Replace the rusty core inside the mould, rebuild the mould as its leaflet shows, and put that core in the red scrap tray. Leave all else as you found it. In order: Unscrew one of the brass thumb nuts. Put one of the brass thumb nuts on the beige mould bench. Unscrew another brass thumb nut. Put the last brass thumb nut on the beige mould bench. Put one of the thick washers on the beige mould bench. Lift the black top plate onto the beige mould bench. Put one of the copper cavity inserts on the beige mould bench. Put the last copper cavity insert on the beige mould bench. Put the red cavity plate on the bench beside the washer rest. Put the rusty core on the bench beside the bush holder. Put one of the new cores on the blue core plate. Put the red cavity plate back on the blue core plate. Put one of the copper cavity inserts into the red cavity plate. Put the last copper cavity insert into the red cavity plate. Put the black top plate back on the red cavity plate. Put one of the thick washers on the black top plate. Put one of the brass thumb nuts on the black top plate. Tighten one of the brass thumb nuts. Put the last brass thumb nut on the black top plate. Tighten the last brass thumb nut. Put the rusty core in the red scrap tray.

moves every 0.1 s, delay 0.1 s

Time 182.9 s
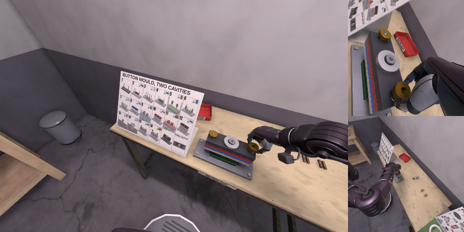C546 R570604314500600501469499595016t511520604i512558606m505538553r491535547l482535543e610538236

R499495499
R498494499499500500500
R498493499
R498492499
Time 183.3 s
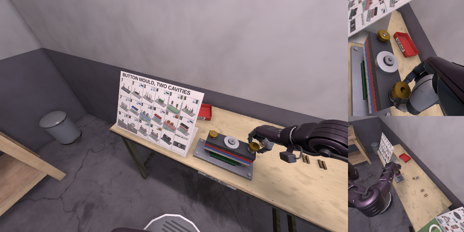C546 R571602313500600500469500595016t512520604i513558605m505538553r491536547l482535543e610537236

R499492500
R499493500
R499494500
hold
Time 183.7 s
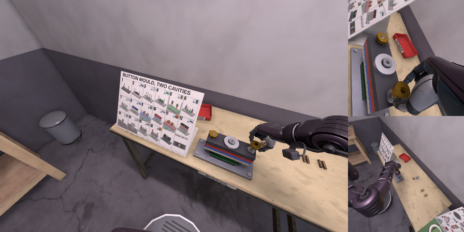C546 R571600313500600500469500595016t513519604i513558605m505538553r491536547l482535543e610536236

hold
hold
R505500494500505500500
R512500487500510500500e506512480
R516500482500513500500
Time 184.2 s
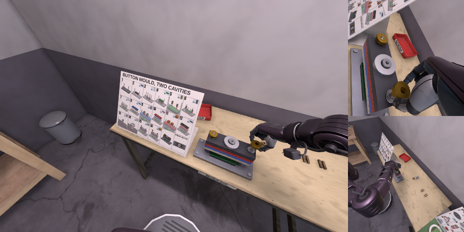C546 R571599313500600500470500595016t513519604i513558605m505538553r491536547l482535543e610536234

R517500480500514500500
R516500481500514500500
R515501482500514500500
R513507482500513500500
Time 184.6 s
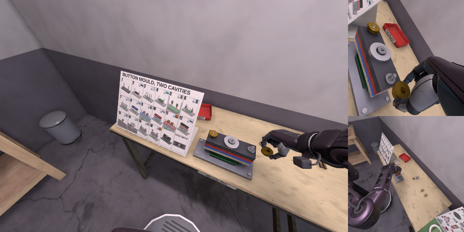C546 R578599306499600500488500599016t513519604i513558605m505538553r491536547l482535543e613541224

R512513481500512500500e503518477
R512517479499512499500
R513518479499512499500
R512518479500513499500
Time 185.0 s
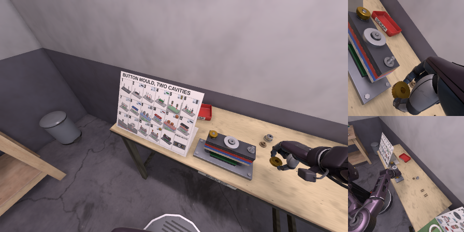C546 R584604298499600500505500600016t513519604i513558605m505538553r491536547l482535543e614547216

R510519480500513500500
R506528484500512500500
R503537489500511500500
R502544492500511500500
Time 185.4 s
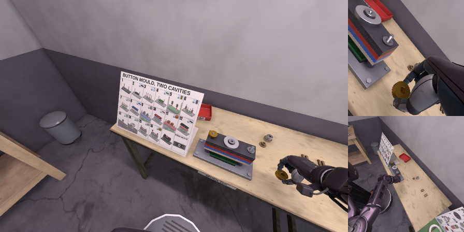C546 R588612291500600500521500598016t513519604i513558605m505538552r491536547l482535543e613553209

R502544493500510500500
R500537496500507500500e500519506
R499530498
R499525500
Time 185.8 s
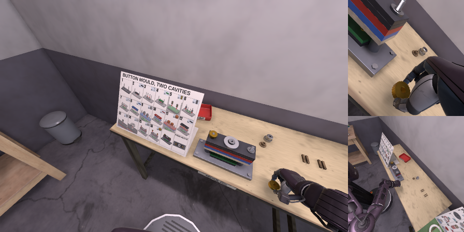C546 R589628288499600500534500594016t513519604i513558605m505538552r491536547l482535543e614558212

R500523500
R499516500
hold
hold
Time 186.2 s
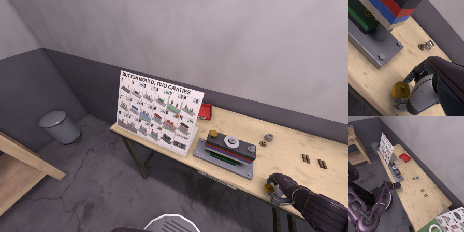C546 R589636288499600500534500594016t513519604i513558605m505538552r491536547l482535543e614562214

hold
hold
R499501500
R499502500
R499502500
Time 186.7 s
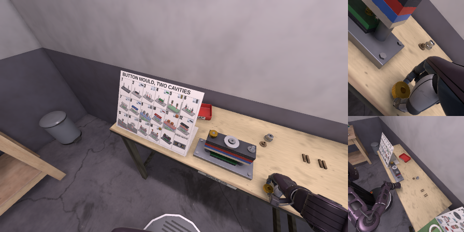C546 R589637288500600500534500594016t513519604i513558605m505538552r491536547l482535543e614562215

R499502500
R499502500
R499502500
R499502501
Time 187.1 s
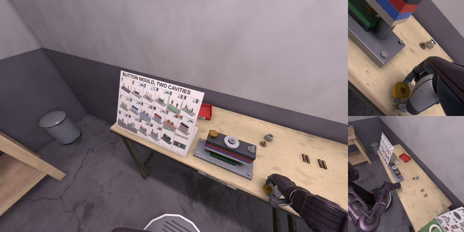C546 R589638288499600500534500594016t513519604i513558605m505538552r491536547l482535543e614562215

hold
R499502500
R499502500
R499502500t502516496i501486496
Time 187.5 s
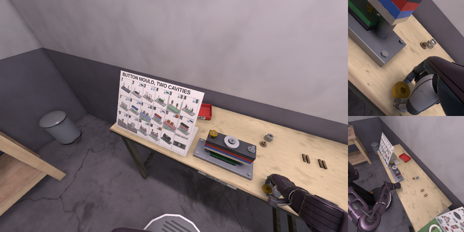C546 R589639288500600500534500594016t513519604i513558605m505538552r491536547l482535543e614563215

R499499500
hold
hold
hold
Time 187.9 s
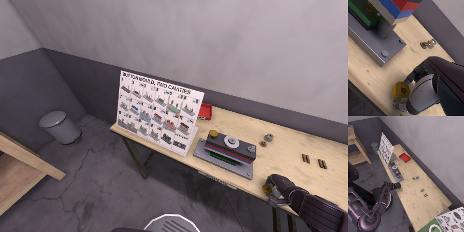C546 R589639288499600500534500594016t514519604i512558605m505538552r491536547l482535543e614563215

hold
hold
R498500500
hold
hold
R499500500
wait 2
Rt500515496
Rt500512497i502489497
Rt500504499i501496499
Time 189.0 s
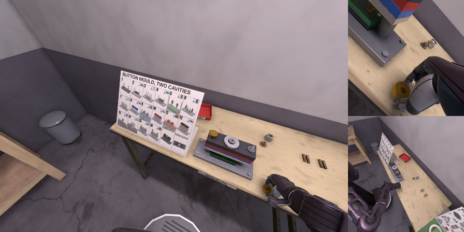C546 R589639288500600500534500594016t514519604i512558605m505538552r491536547l482535543e614563216

Rt500499500i500501500
Rt500497500i500503500
Rt500495500i500504500
Rt500492500i500508500m500499504r500500503l500500502
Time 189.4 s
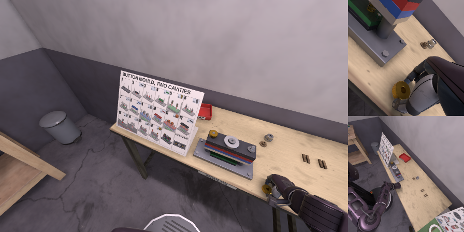C546 R589639288500600500534500594020t513517604i512561605m505538552r491536547l482535543e614563216

Rt499494500m500500505r500499503l500499503
Rt499497500i500504500m500500505r500498506l501498505
Rm500500505r500499504
Rm500499504l500500502
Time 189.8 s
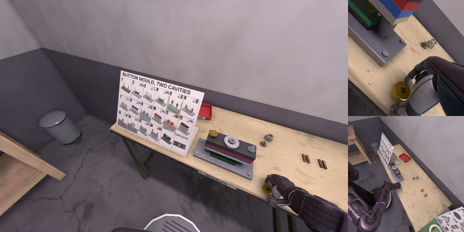C546 R589639288500600500534500594030t513511604i512567605m505538558r491534552l482533547e614563216

Rm500499503r500500502l500500502
Rm500499502
hold
Rr500500501
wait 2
R499493500
R499486500t500499500i500501500
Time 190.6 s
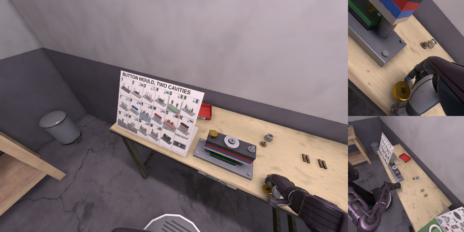C546 R589639288500600500534500594029t513511604i512567605m505536562r491534555l482533550e614563216

R499481501
R498480501
R497472502500501500500
R495464502500502500500
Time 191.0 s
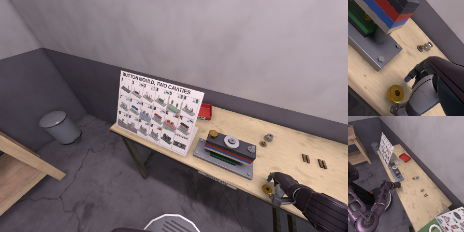C546 R589633288500600501534500594030t512510604i512568605m505536562r491534555l482533550e614561213

R495458503
R496457503499502500500
R497457504499503500500
R496457505500503500500
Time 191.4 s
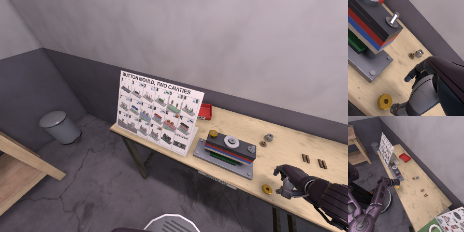C546 R588618289500600500537500593030t512510604i512568605m505536562r491534555l482533550e614557211

R488459512500503500500
R480461519500503500500
R475463525499504499500
R474466526499505499500e496467545
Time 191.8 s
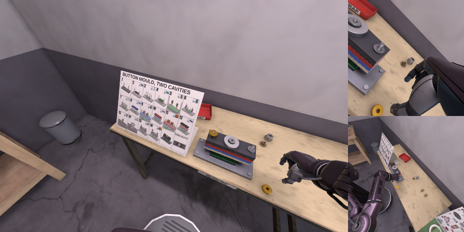C546 R584602293499600501541500591030t512510604i512568605m505536562r491534555l482533550e614551216

R472476526500509500500e490460551
R470489525500514500500e483459555
R468496525500517500500e475460561
R467499524500518500500e467462560
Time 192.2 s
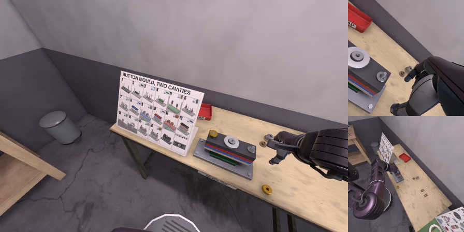C546 R574593302500600500551500586030t512510604i512568605m505536562r491534555l482533550e611538236

R467497525500518500500e461461557
R467497524500518500500e454465552
R466497524500518500500e449467547
R466498524500518500500e446471541
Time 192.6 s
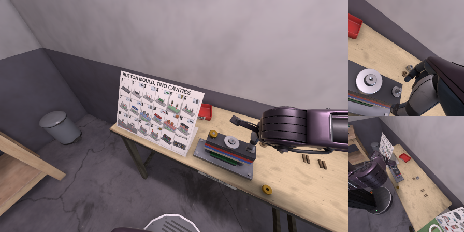C546 R562593312500600500570501572030t512510604i512568605m505536562r491534555l482533550e596523258

R467499525500518500500e442475538
R468500525500518499500e442481533
R474503519501517499500e450487525
R481506512501515500500e459492518
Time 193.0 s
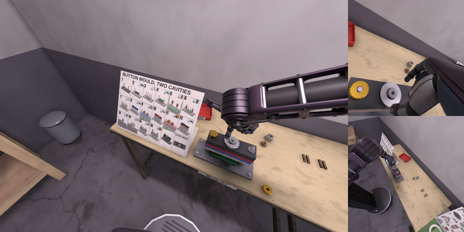C546 R550592321500600499585500553030t512510604i512568605m505536562r491534555l482533550e575513273

R487508507501515500500e466496514
R488508506500515500500
R488507507500515500500
R488507507500515500500
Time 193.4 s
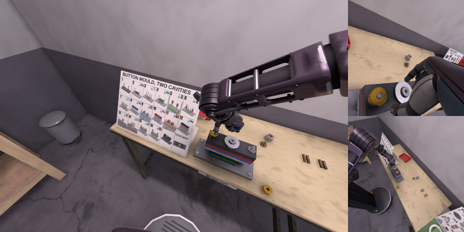C546 R544595325500600500594500534030t512510604i512568605m505536562r491534555l482533550e561512279

R488507507500515500500
R489506506500514500500
R492504503500509500500
hold
